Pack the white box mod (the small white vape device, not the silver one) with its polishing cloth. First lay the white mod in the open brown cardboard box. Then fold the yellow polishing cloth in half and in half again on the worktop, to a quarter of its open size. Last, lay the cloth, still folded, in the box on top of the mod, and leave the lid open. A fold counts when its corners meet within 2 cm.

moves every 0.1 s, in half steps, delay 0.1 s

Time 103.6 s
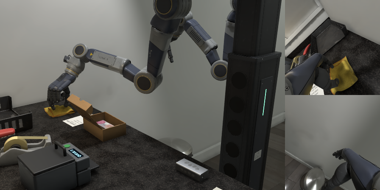C518 R527582646500600500436500577096t515488623i521606624m504606625r487607622l472604602e590584596 L414614559500600500579500561023t515480624i515428626m506456574r490460566l479461560e506581545

L504522500t500498500i500501500m500501500l500500499
L514512509t501496500i501506499m500500499
L527504519t500491499i501510498m500500497r500500497l500500498
L541504528500498500500t501490498i502512497m500500497l501500497
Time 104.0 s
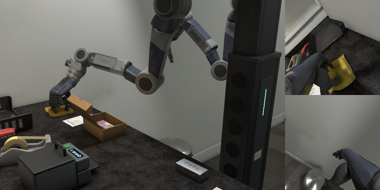C518 R527582646500600500436500577096t515488623i521606624m504606625r487607622l472604602e590584596 L417618561499600500579501561013t515473623i516434624m506457573r490460565l479461559e508582544

L549504535t500495499i500506499m500500497r500500497
L550502538501498498500t500501501i500500501m500500497r500500497l501499498
L552500538501498498500t499505502i499497502m500500497r500500497l500500498
L554502539r500499498l500499498
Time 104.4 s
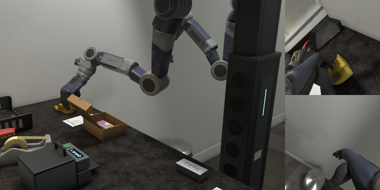C518 R527582646500600500436500577096t515488623i521606624m504606625r487607622l472604602e590584596 L427618569499600500578501563006t515468623i516439624m506457568r491460561l479460555e513583543

L552502538501498498500t500502501m500499499l500500499
L544504531i500501500m500500501r499499501l500500501
L534502523i500501500m500500502r499500502l500500502
L522488515t500502500m500500503r500500503l500500502
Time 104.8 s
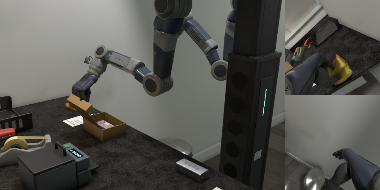C518 R527582646500600500436500577096t515488623i521606624m504606625r487607622l472604602e590584596 L435618575499600500577501564007t515469624i516438625m506457568r490459561l479460555e515584542

L511470506500500500500i499500500r500500502
L507456505497500508500t500503500i500497500m500500502r500500502l500500501
L509456503497502514500t500503501i500495501m500500502r500500502l500501502
L513464505497506520500t500510501i500488501m500500502r500500502l501501503
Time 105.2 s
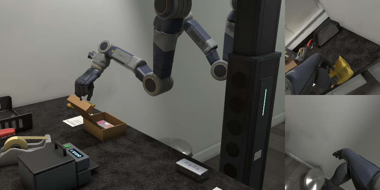C518 R526582646500600500436500577096t515488623i521606624m504606625r487607622l472604602e590584596 L437611577496600499577504563011t515472624i516436625m507457571r490459563l478460557e515584543

L514474507494506521500t500505500i499494500m500500502r500500502
L512482507496504518500t500508500i499492500m500500502l500500501
L507486505497502514500i500495500
L504494501499502508500
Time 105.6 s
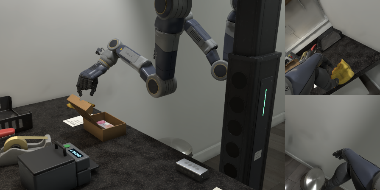C518 R527582646500600500436500577096t515488623i521606624m504606625r487607622l472604602e590584596 L439605579480598496578518560026t515482624i515425626m507457574r490460566l478461559e519585539

hold
L503498499
hold
L501500498
L494504493498502506500
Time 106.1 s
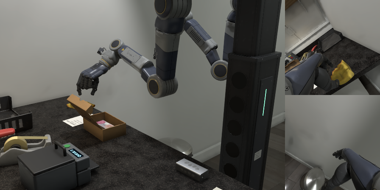C518 R527582646500600500436500577096t515488623i521606624m504606625r487607622l472604602e590584596 L439605579479598496578519560028t515483624i515423626m507457574r490460566l478461559e519585539

L485510488497502514500
L481514487495504519500
L482516485495506519500
L487522489497504514500
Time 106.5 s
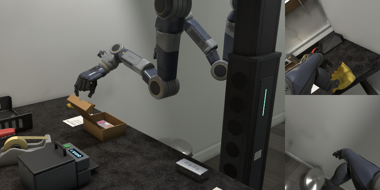C518 R527582646500600500436500577096t515488623i521606624m504606625r487607622l472604602e590584596 L435608576469595494577529557028t515483624i515423626m507457574r490460566l478461559e522585534

L492530493499502508500
L497530497500500504500
L501524498
L502514501
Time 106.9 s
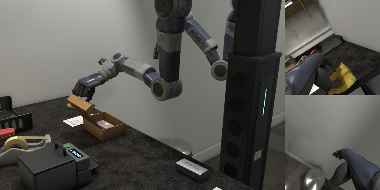C518 R527582646500600500436500577096t515488623i521606624m504606625r487607622l472604602e590584596 L433613575464593494576534556028t515483624i515423626m507457574r490460566l478461559e523586533

L504506501
L506504502
L508502503
L509502505t500503500
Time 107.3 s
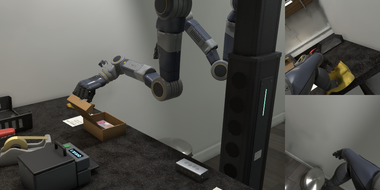C518 R527582646500600500436500577096t515488623i521606624m504606625r487607622l472604602e590584596 L434615576463593494576534556026t515481624i515423626m507457574r490460566l478461559e523586533

L511502506
L512500509t500505501
L512500507
L509502505t500505501
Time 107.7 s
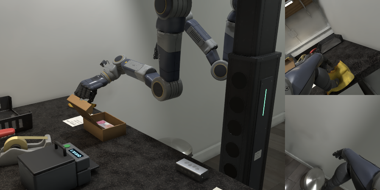C518 R527582646500600500436500577096t515488623i521606624m504606625r487607622l472604602e590584596 L435615577463593494576534556026t515481624i515423626m507457574r490460566l478461559e523586533

L506502502t500505500
L504494501
L504486501t500506500
L504472501499502504500
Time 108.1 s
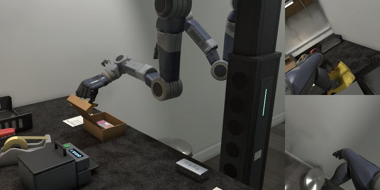C518 R527582646500600500436500577096t515488623i521606624m504606625r487607622l472604602e590584596 L437614578464593494576534556030t515485624i515423626m507457574r490460566l478461559e523586533

L506460502498502506500t500499500
L510462502497502508500t500497500
L509470503499502508500
L506482502500500506500
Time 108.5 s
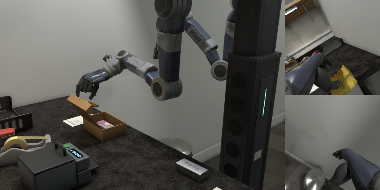C518 R527582646500600500436500577096t515488623i521606624m504606625r487607622l472604602e590584596 L437608578460591493575537554031t515485624i515423626m507457574r490460566l478461559e523586533

hold
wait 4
L501500498
hold
hold
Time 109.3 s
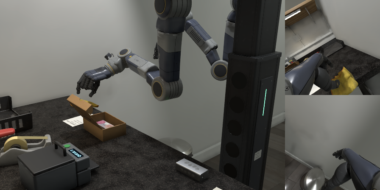C518 R527582646500600500436500577096t515488623i521606624m504606625r487607622l472604602e590584596 L438606579458590493574539554029t515484625i515423626m507457574r490460566l478461559e523586532

hold
L511502506497502508500t500498500i500502500
L520506514496504518500t500493499i500507499m500500499r500500499l501500499
L527510519495506526500t500495500i500504500m499500500r500500501l501500500
L530510522493508531500t500495499i500506499r500501500
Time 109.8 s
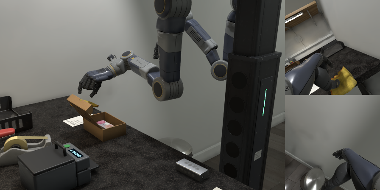C518 R527582646500600500436500577096t515488623i521606624m504606625r487607622l472604602e590584596 L440607581449586492572547552023t516480624i515428625m507456574r490460565l479461559e524586530

L532512523492508533500t499500500i500499500m500500501r500500501
L532514523494508534500i500499500
L527522519494508534500
L522532515492508533500
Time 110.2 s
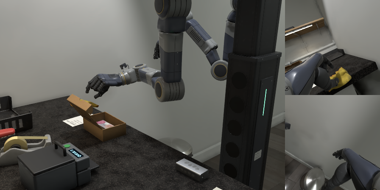C518 R527582646500600500436500577096t515488623i521606624m504606625r487607622l472604602e590584596 L446609586429570491560567544022t515479624i515428625m506457574r490460566l479461559e525586528

L516542508493508530500
L508546503495508526500
L496534492497504518500
L487518484498502510500
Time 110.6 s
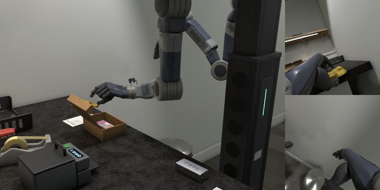C518 R527582646500600500436500577096t515488623i521606624m504606625r487607622l472604602e590584596 L448618587415552492546581537022t515479624i515428625m506457574r490460566l479461559e523586531

L482506480
L480500480
L484492486
L491486490t500497500i499503500
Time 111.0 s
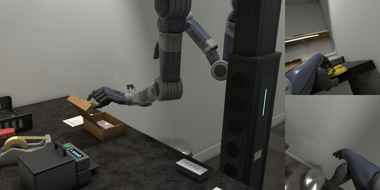C518 R527582646500600500436500577096t515488623i521606624m504606625r487607622l472604602e590584596 L444619584413549493544582537022t515479624i515428625m506457574r490460566l479461559e524586530

L498484495t500496500i500503500m500500499r500500499
L503488499t500498500m499500500
L504494501t500501500m499500500
L504500501t500496499i500505499m500500499l500500499
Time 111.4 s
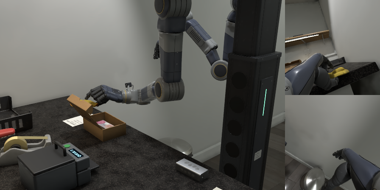C518 R527582646500600500436500577096t515488623i521606624m504606625r487607622l472604602e590584596 L443616583414550493544582537018t515476624i515430625m506457574r490460566l479461559e525586528

L504504501t500498500i499503500m501500500l499500500
L506504502t500497500i499504500l500500501
L506504502t500498501r500500501l500500501
L504504501t500493500i500504500
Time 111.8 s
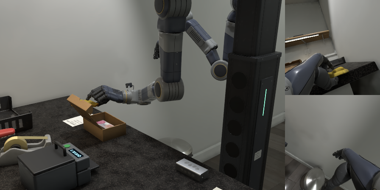C518 R527582646500600500436500577096t515488623i521606624m504606625r487607622l472604602e590584596 L444617584413550493544582537013t515474624i515434625m507457574r490460566l479461560e524586529

L504504501t500497500i501504500
L504504501t500496500i501504500
L504504501t500497500i500504500
L504504501t500497500i500504500
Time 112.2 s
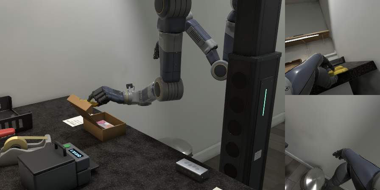C518 R527582646500600500436500577096t515488623i521606624m504606625r487607622l472604602e590584596 L444618584413550493544582537006t515469624i516438625m507457574r490460566l478461560e524586530

L504502501t500496500i500504500
L504502501t500496500i501505500
Lt500496500i501505500
Lt500496500i501505500
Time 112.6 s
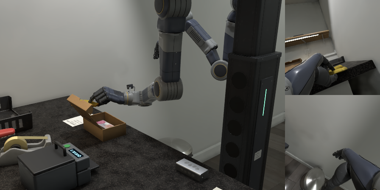C518 R527582646500600500436500577096t515488623i521606624m504606625r487607622l472604602e590584596 L445619585413550493544582537000t515464624i516444626m507457574r490460566l478461560e524586530

L501498498t500496500i501505500
Lt500496500i501505499
Lt500495500i501506499
L501490498t500493499i500506498
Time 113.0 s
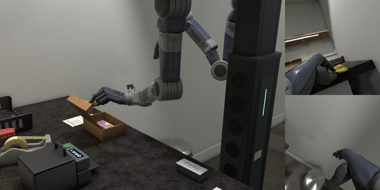C518 R527582646500600500436500577096t515488623i521606624m504606625r487607622l472604602e590584596 L445619585413550493544582537000t515462625i517447626m507457574r490460566l478461560e524586530

L500470494503498499500t500493499i500503499
L499450487504494495500t501490497i501509497r500500499l500500499
L498430476504488495500t502484494i503516494m500500497r500500497l501500497
L501426464503480497500t503480492i504521492
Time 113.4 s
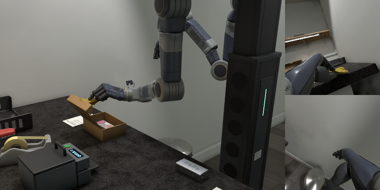C518 R527582646500600500436500577096t515488623i521606624m504606625r487607622l472604602e590584596 L444611583415552491545580540000t515460625i516445626m507457574r490460566l478461559e526586526

L505442453501470498500t502480492m500500497r500500497l501499497
L507460447499464502500m500500497r500500497l501500497
L508466445497462501500i504520492m500500497r500500497l500500498
L508466443497462501500m500500497r500500497l500500498
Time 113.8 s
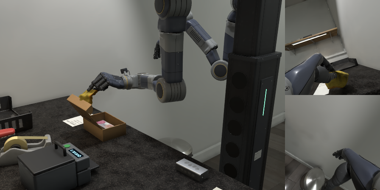C518 R527582646500600500436500577096t515488623i521606624m504606625r487607622l472604602e590584596 L445600571420553472535580550000t515461625i516447626m507457569r490460562l479461555e525586527

L508466443497462501500m500500497r500500497l500500498
L508468443497464503500m500500497l500499498
L506468445497464503500m500500497r500499498l500499498
L506470449499466502500e501500522
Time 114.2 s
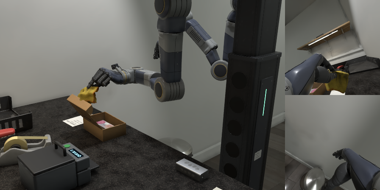C518 R527582646500600500436500577096t515488623i521606624m504606625r487607622l472604602e590584596 L447592558431551449519581556000t515461625i516447626m507457565r491460558l479460553e524586530

L506476460499472502500m500499498r499499498l500499499e511500523
L506482468497478501500r499499499l500499499e517498523
L505484470498482499500m500499499e517498523
L506484466498480499500r500498499e517496523
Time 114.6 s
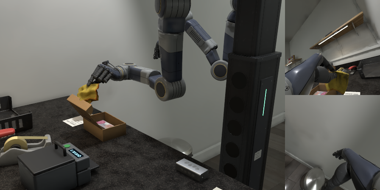C518 R527582646500600500436500577096t515488623i521606624m504606625r487607622l472604602e590584596 L449587549442550436507581558000t515461625i516447626m507456563r490459557l478459551e527585535

L510484455496474500500e520496531
L518486447496468500500e525494537
L524492441494466500500e527492538
L530498436490464498500e527490538
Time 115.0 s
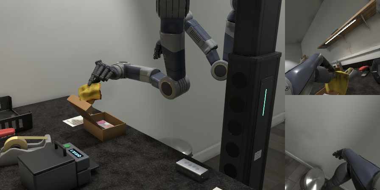C518 R527582646500600500436500577096t515488623i521606624m504606625r487607622l472604602e590584596 L452584538457549424496583556000t515461625i516447626m507455563r490457556l478458551e533584541

L535504434489464496500e524488539
L538506433489464496500e520488537
L538506433489464496500e514488537
L538506433491464497500e504490536
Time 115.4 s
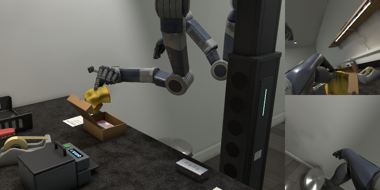C518 R527582646500600500436500577096t515488623i521606624m504606625r487607622l472604602e590584596 L459585525477544413485587547000t515461625i516447626m507455563r490457556l478458551e537582547

L534506438491468497500e497490531
L531506445491472497500e493492525
L524504458494478500500e489496517
L517502472496484500500e490498511
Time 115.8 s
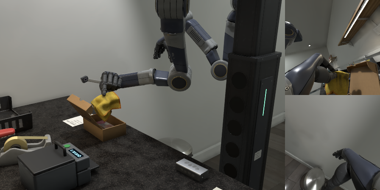C518 R527582646500600500436500577096t515488623i521606624m504606625r487607622l472604602e590584596 L468586510503536407477591535000t515461625i516447626m507455563r490457556l478458551e536580554

L509500486498492499500e493498506
L504500495
hold
hold
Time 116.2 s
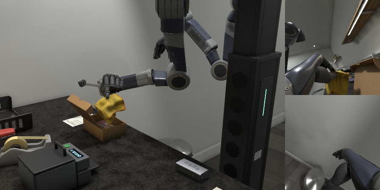C518 R527582646500600500436500577096t515488623i521606624m504606625r487607622l472604602e590584596 L470586508508535407475591532000t515461625i516447626m507455563r490457556l478458551e536580555

hold
hold
hold
hold
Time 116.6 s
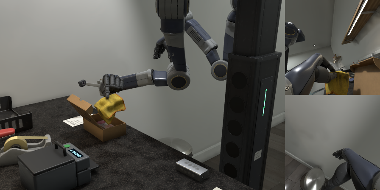C518 R527582646500600500436500577096t515488623i521606624m504606625r487607622l472604602e590584596 L470586508508535407475591533000t515461625i516447626m507455563r490457556l478458551e536580555

hold
hold
hold
hold
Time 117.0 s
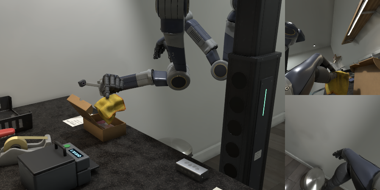C518 R527582646500600500436500577096t515488623i521606624m504606625r487607622l472604602e590584596 L470586508508535407475591533000t515461625i516447626m507455563r490457556l478458551e536580555

hold
hold
hold
hold
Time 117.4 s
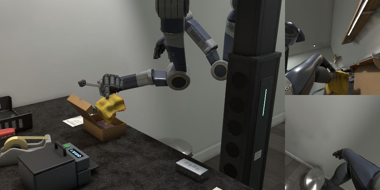C518 R527582646500600500436500577096t515488623i521606624m504606625r487607622l472604602e590584596 L470586508508535407475591533000t515461625i516447626m507455563r490457556l478458551e536580555

hold
hold
hold
hold
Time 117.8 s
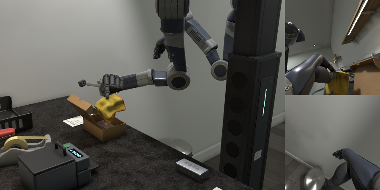C518 R527582646500600500436500577096t515488623i521606624m504606625r487607622l472604602e590584596 L470586508508535407475591533000t515461625i516447626m507455563r490457556l478458551e536580555

hold
hold
hold
hold
hold
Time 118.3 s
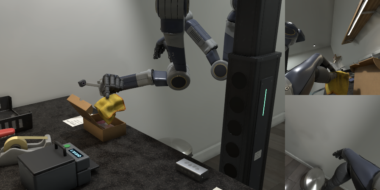C518 R527582646500600500436500577096t515488623i521606624m504606625r487607622l472604602e590584596 L470586508508535407475591533000t515461625i516447626m507455563r490457556l478458551e536580555

hold
hold
hold
hold
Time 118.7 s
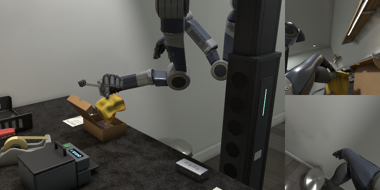C518 R527582646500600500436500577096t515488623i521606624m504606625r487607622l472604602e590584596 L470586508508535407475591533000t515461625i516447626m507455563r490457556l478458551e536580555

hold
hold
hold
hold
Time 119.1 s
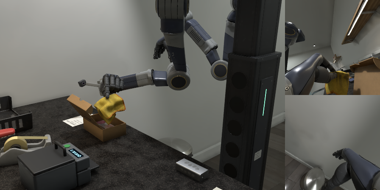C518 R527582646500600500436500577096t515488623i521606624m504606625r487607622l472604602e590584596 L470586508508535407475591533000t515461625i516447626m507455563r490457556l478458551e536580555

hold
hold
hold
hold
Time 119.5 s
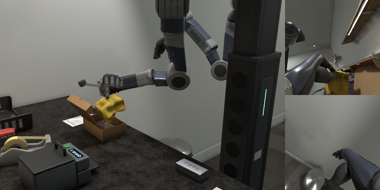C518 R527582646500600500436500577096t515488623i521606624m504606625r487607622l472604602e590584596 L470586508508535407475591533000t515461625i516447626m507455563r490457556l478458551e536580555

hold
hold
hold
hold
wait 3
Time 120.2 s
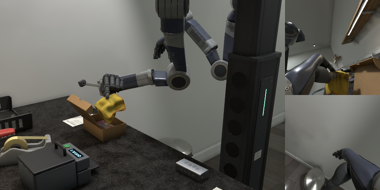C518 R527582646500600500436500577096t515488623i521606624m504606625r487607622l472604602e590584596 L470586508508535407475591533000t515461625i516447626m507455563r490457556l478458551e536580555

hold
hold
hold
hold
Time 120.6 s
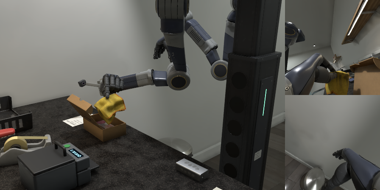C518 R527582646500600500436500577096t515488623i521606624m504606625r487607622l472604602e590584596 L470586508508535407475591533000t515461625i516447626m507455563r490457556l478458551e536580555

hold
hold
hold
hold
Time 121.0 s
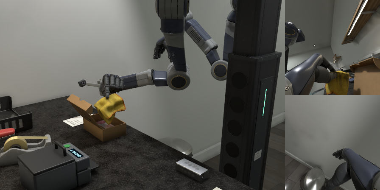C518 R527582646500600500436500577096t515488623i521606624m504606625r487607622l472604602e590584596 L470586508508535407475591533000t515461625i516447626m507455563r490457556l478458551e536580555

hold
hold
hold
hold
hold
